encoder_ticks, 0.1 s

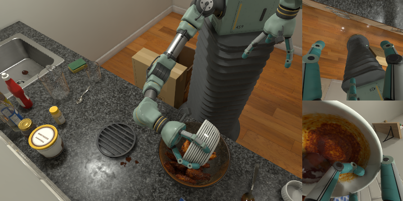R joints 38 40 -1 67 -92 72 155, 672 -375 237, 72 69 -7, 63 -62 47, 51, tips 0 20 118, 32 20 148, -34 24 148. L joints 116 3 -82 94 -104 120 -36, 378 -70 371, 0 0 -100, 0 -100 0, 142, tips 0 82 147, 71 -41 147, -71 -41 147. Torso joints 479. Camera 954 -560 885, -63 6 -77, 13 99 -3
2482,2503,2032,2806,1005,2868,3810,51,0,20,118,32,20,148,-34,24,148,3373,2086,1118,3121,870,3409,1638,142,0,82,147,71,-41,147,-71,-41,147,479

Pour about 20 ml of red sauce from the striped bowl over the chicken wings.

2431,2460,2135,2803,1078,2874,3731,35,0,27,111,22,10,144,-27,13,146,3373,2087,1119,3123,870,3409,1639,142,0,82,147,71,-41,147,-71,-41,147,480
